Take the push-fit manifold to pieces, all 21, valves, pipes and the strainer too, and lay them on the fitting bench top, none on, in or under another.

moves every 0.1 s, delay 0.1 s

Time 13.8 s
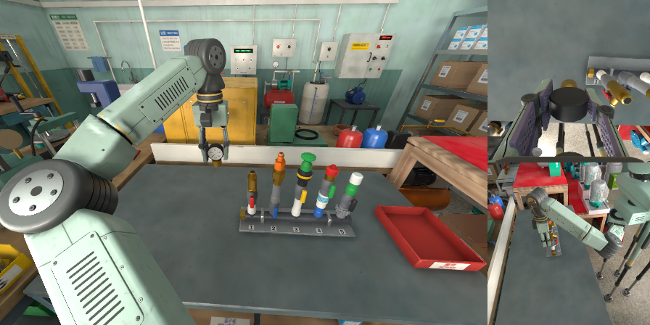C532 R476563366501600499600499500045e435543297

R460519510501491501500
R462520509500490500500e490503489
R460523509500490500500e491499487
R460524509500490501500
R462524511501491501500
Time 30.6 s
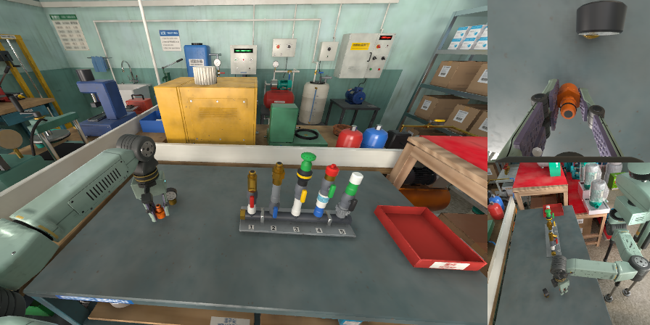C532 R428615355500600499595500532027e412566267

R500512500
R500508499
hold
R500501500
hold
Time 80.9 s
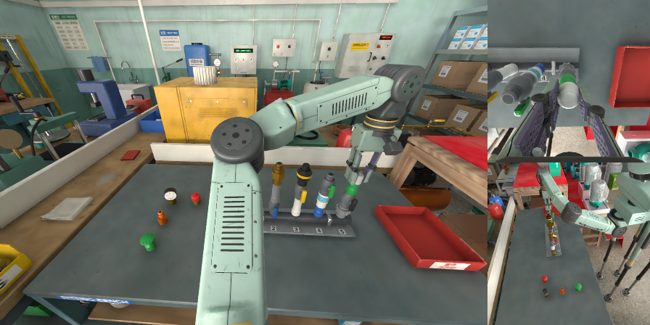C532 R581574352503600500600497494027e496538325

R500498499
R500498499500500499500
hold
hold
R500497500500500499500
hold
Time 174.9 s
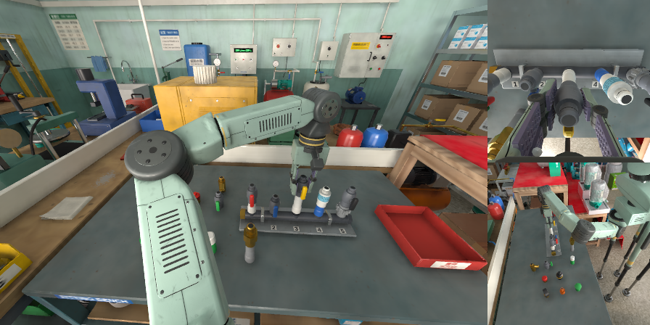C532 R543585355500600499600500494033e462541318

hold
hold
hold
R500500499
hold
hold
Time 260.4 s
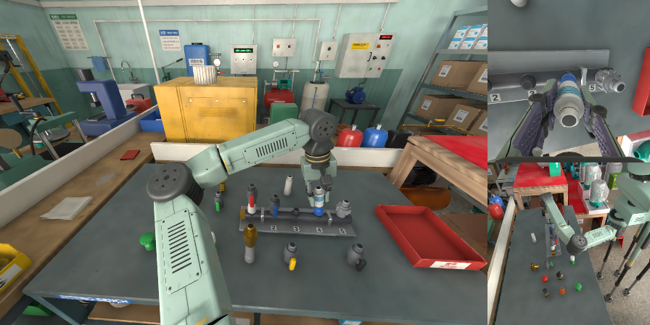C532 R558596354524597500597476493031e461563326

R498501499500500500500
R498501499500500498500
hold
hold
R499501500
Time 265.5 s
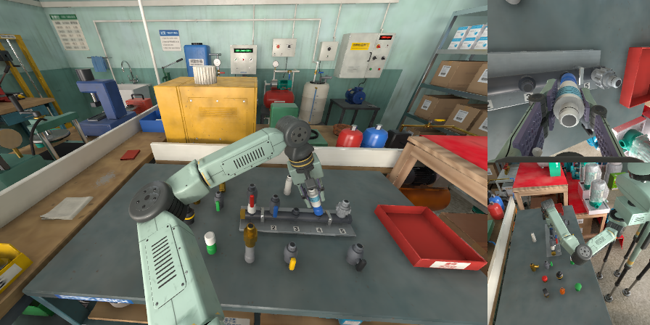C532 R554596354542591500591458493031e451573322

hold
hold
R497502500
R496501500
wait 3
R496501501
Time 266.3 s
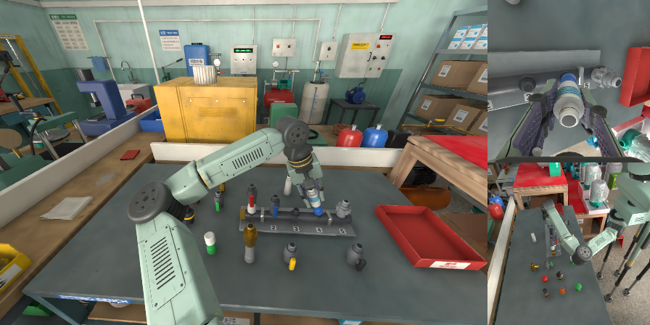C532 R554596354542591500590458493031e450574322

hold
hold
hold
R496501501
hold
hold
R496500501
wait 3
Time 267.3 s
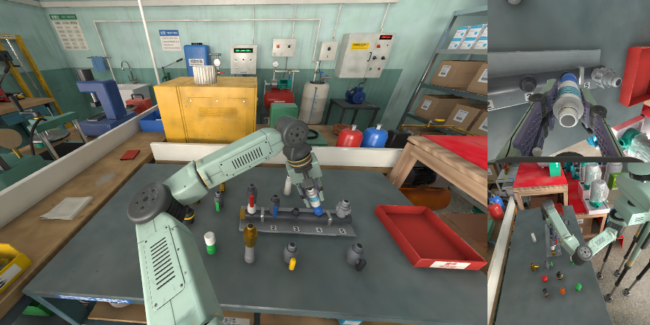C532 R554596354543591499590458493031e450574322

hold
R496501501
hold
hold
R499502501
R502502501
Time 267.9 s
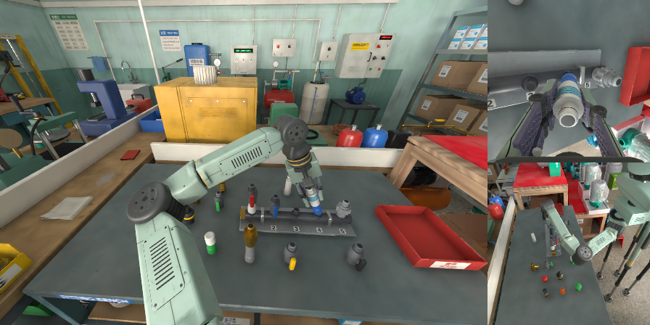C532 R553595354542591499590458493031e450574322

R504501501500499504500
R505501500500499506500
R505500500501500508500
R505499501501500509500
R505500501500500509500
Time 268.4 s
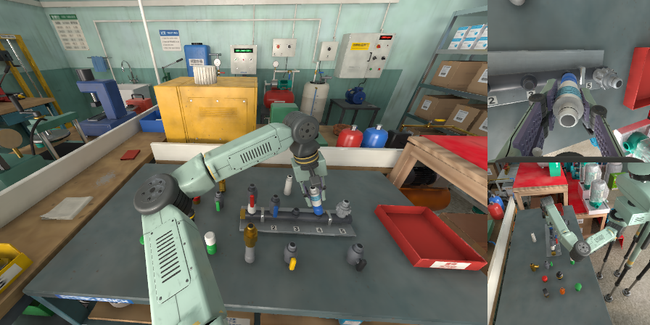C532 R555595354534594499594466494031e454569324

R505500501500500508500
R504500500501500508500
R505500500501500509500
R505501500501500509500
R505501500501500509500
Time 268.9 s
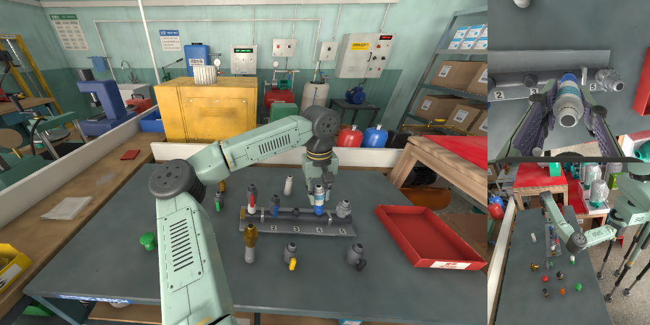C532 R558594354520598500598480494031e463561326

R504501500500500508500
R505499500500500508500
R505500500500500508500
R505500500501500509500
R504500500501499508500
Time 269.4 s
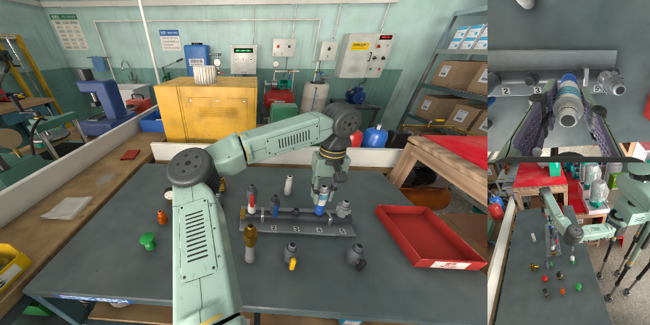C532 R561594354505600500600495493031e472556328

R502501500
R500502501500500501500
R499503500
R499503500
R499503500
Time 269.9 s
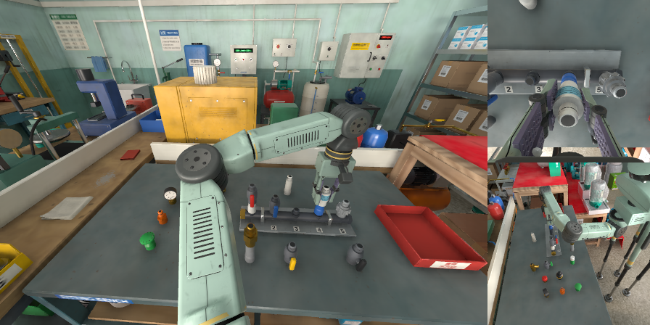C532 R562595353500600500600500494031e477554329

R499503499
R499504499
R499504499
hold
hold
hold
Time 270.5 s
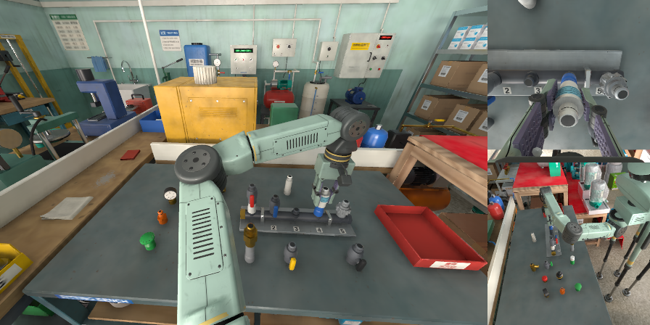C532 R562596353500600501600500494031e476554329

R500502500
hold
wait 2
R500501501
hold
hold
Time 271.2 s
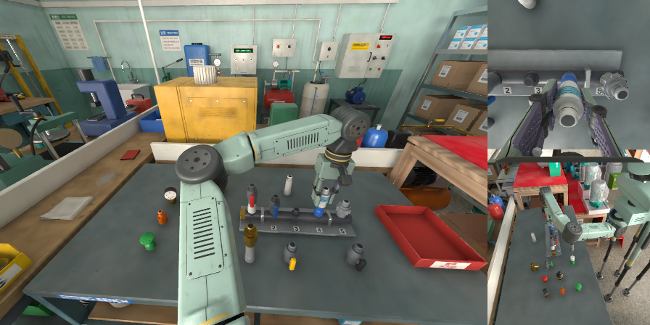C532 R562596354500600500600500494031e477554329

hold
R500502500
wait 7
R500500500
R500498500
hold
hold
hold
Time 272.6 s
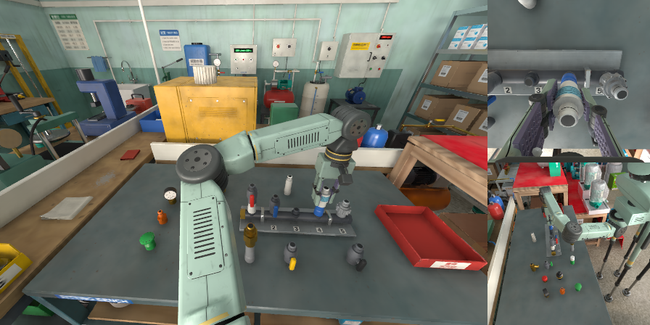C532 R562596353500600500600500494031e477554329

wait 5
R500501500
R500502500
R500503500
R501502500
hold
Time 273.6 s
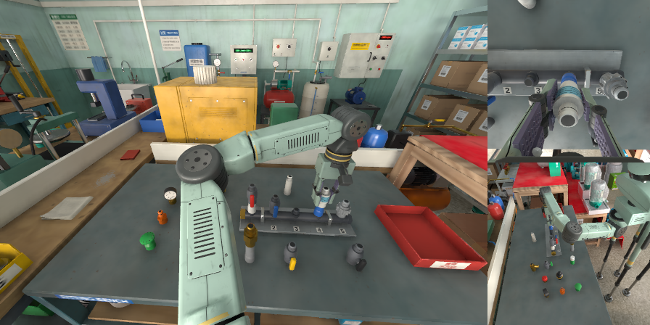C532 R562596354500600500600500494031e477554329

R500503500
hold
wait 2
R501503500
hold
hold
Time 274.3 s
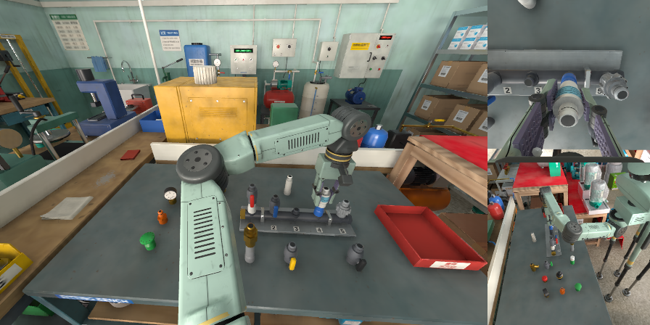C532 R562596354499600500600501494031e477554329

R501504500
hold
hold
R501505500
hold
R501506500
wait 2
R501503500
R500500499
R500496499
R500492500
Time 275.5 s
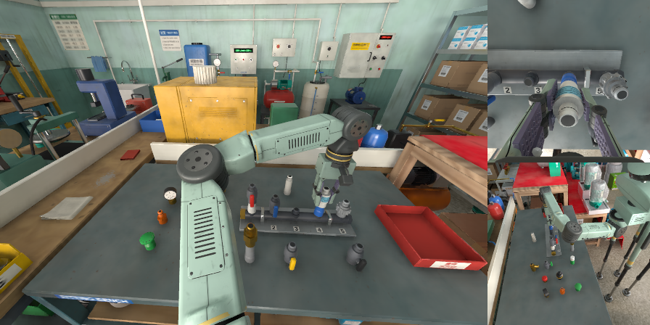C532 R562596353499600500600501494031e477554329

R500490500
R500491500
R501493500
R500494500
hold
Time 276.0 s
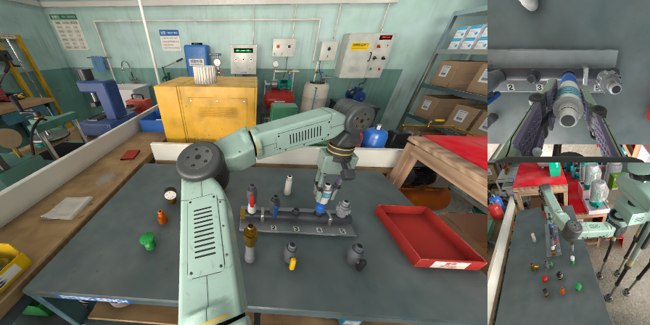C532 R562592353500600500600500494031e478552329

hold
R500502500
R500503500
R500504500
R500504500
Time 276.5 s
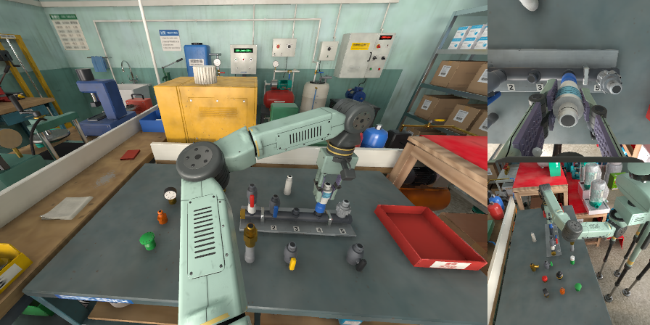C532 R562592353500600500600500494031e478552329

R500504500
R500505500
R500505500
R500505500
R500504500
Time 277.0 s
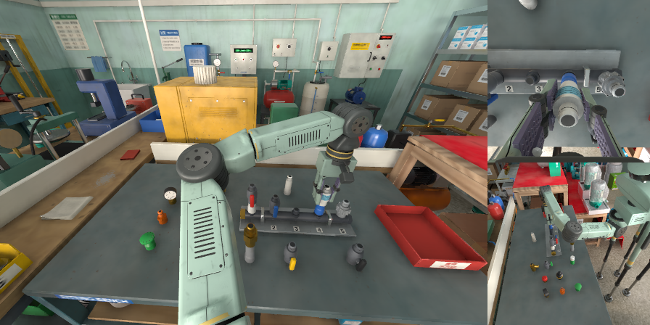C532 R562594353500600500600500494031e477553329

R500503500
R500503500
R500503500
R500502500
R500502500
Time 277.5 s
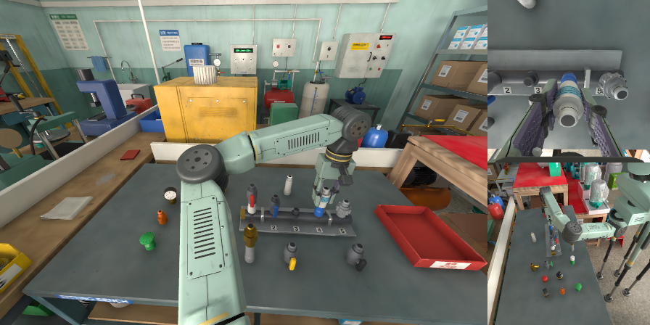C532 R562596353500600500600500494031e477554329

hold
R500503500
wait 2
R500502500
R499501500
R499499501
hold
R500498500
hold
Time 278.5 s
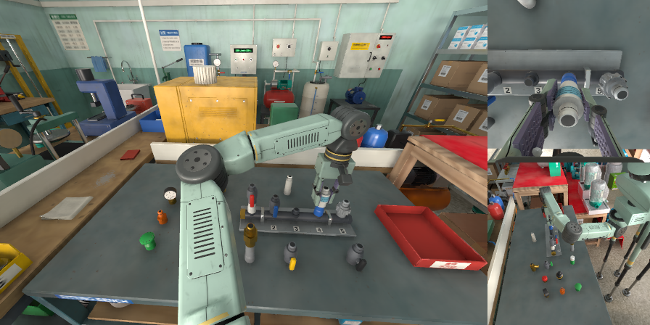C532 R562596354500600500600500494031e477554329

hold
R500500500
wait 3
R500501500
R500502500
R500503500
R500503500
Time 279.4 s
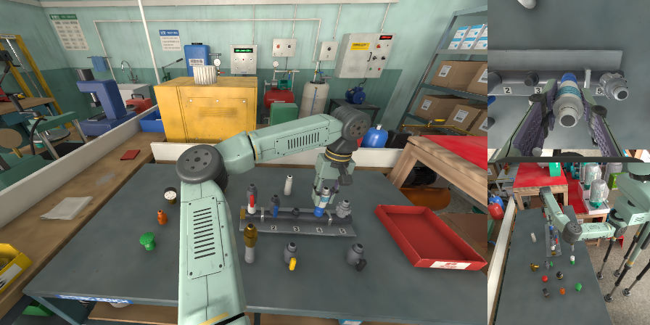C532 R562596354500600500600500494031e477554329

R500504500
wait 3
R500503501
R500503500
R501503500
R500503499
hold
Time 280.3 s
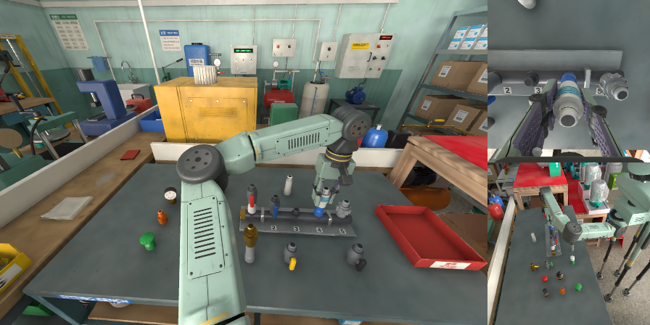C532 R562596354499600500600501494031e477554329

R499504499
R498503500
hold
R499504501
hold
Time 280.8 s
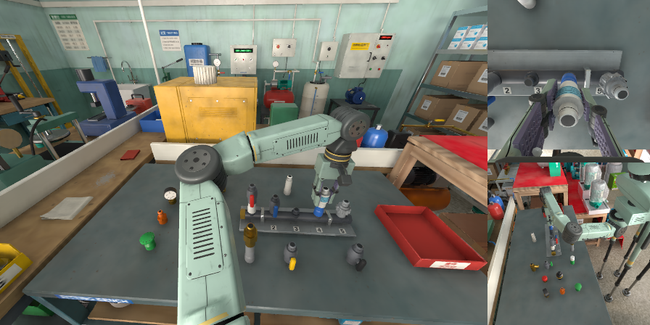C532 R562596354500600501600500494031e476554329

R500503502
hold
R500504501
R501504501
hold
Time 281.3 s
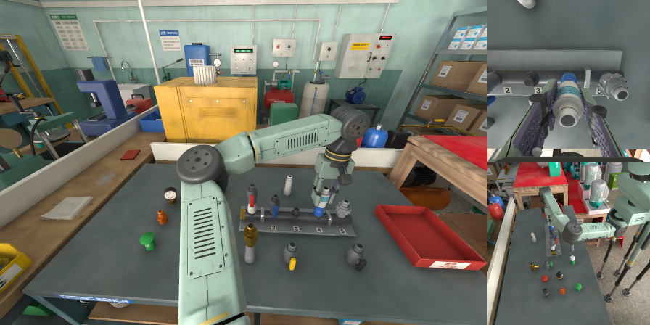C532 R562596354500600500600500494031e477554330

R501503500
hold
R501503499
R501504499
R500503498
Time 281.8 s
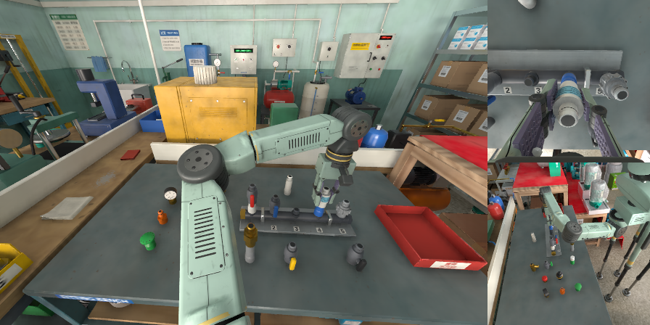C532 R562596354499600501600501494031e477554329

hold
R499504499
R498504500
R498503500
hold
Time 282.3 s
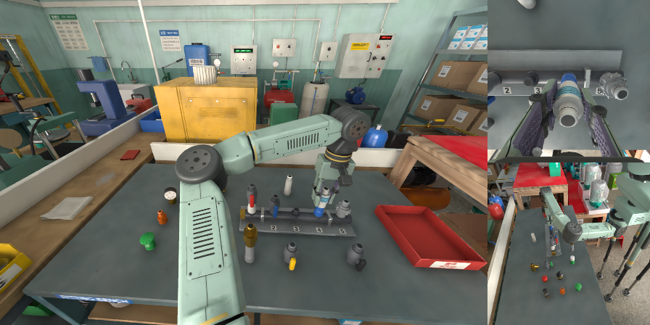C532 R562596353500600501600500494031e476554329

R499504501
R498504502
R499503502
R500504502
hold
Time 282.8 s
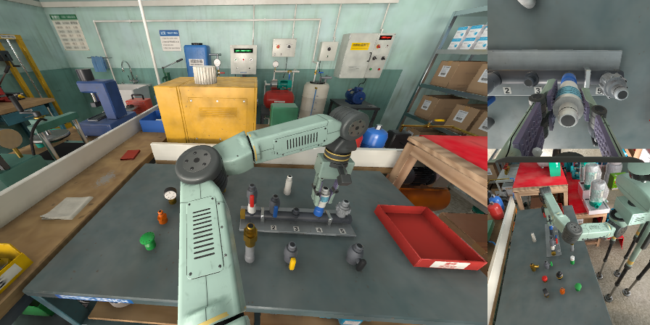C532 R562596354500600500600500494031e477555329

R500503501
hold
R500504500
hold
R500503500
hold
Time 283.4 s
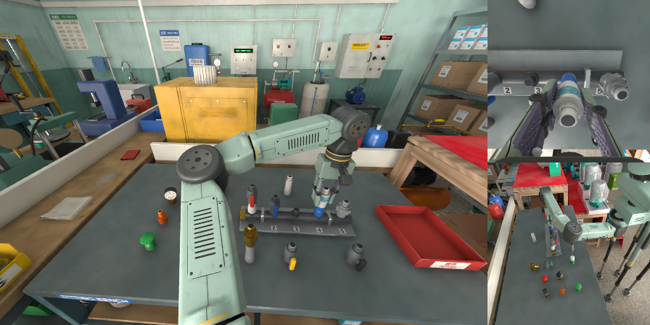C532 R562596354500600500600500494031e477554330

R500503501500501500500
R499504500500502500500
R500503500500501500500
R500504500500498500500
R499503500500496500500
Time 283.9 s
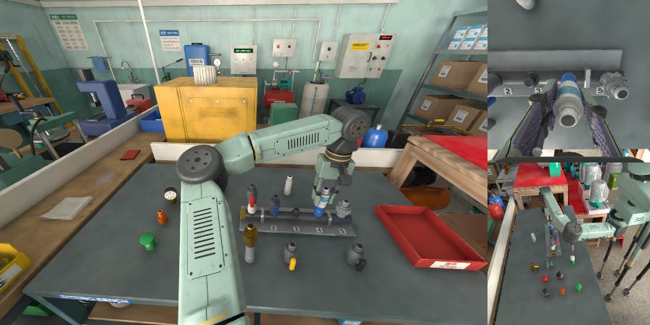C532 R562596354500600500600500493031e477554329

R499503500500498500500
R500504501500502500500
R500504501500504501500
R500503500500502501500
R499503501500498500500
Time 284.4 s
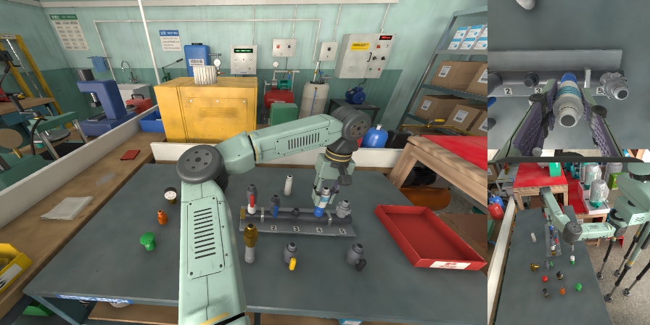C532 R562596354499600500600501492031e477554330

R500504501500496500500
R500504500
R500503500500501500500
R500503500500504500500
hold
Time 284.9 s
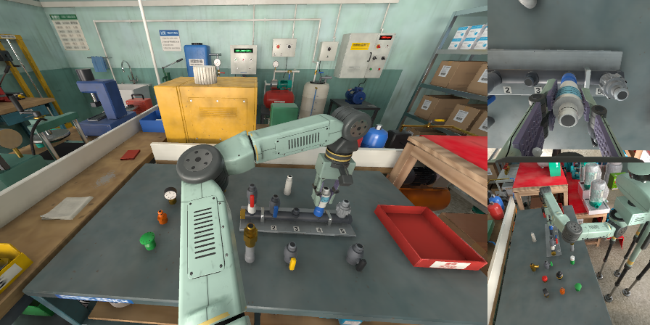C532 R562596354499600500600501494031e477554329

R500504500500499500500
R499504499500496500500
hold
R500503500500501500500
R499503500499503500500
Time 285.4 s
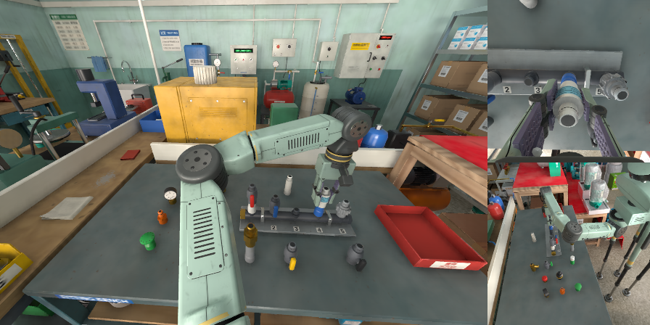C532 R562596353500600501600500495031e477554329

R498504499499503500500
R499504500500500500500
R499503501500497501500
R499503501499497501500
hold
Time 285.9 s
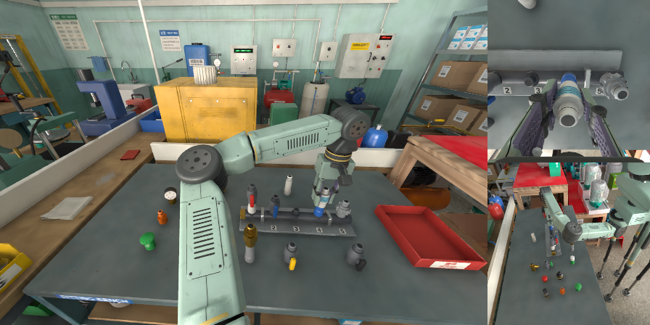C532 R562596354500600500600500495031e477554329

R499504501500502501500
R499504501500504501500
R500504501500502501500
R500503501500497500500
R500504501500496500500
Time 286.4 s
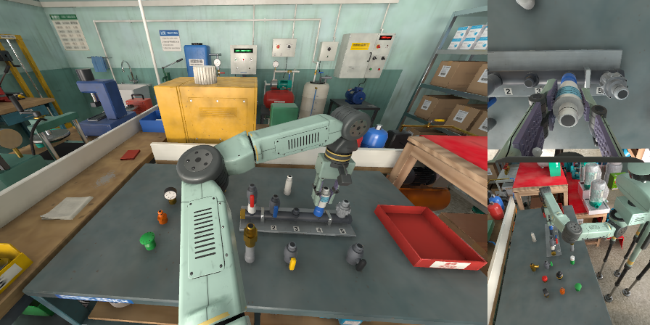C532 R562596354499600500600501493031e477555330

R501504500
R501503500501502500500
R500503499500504500500
R500504499500502500500
R500504498500498500500
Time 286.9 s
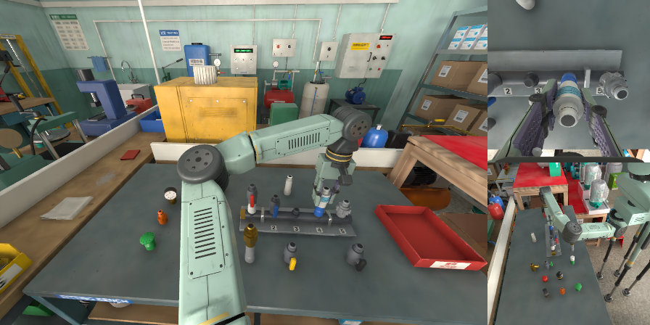C532 R562596354499600500600501492031e477554329

R500503499500496500500
R499503499
R498504499499501500500
R498504499499504500500
R498503500
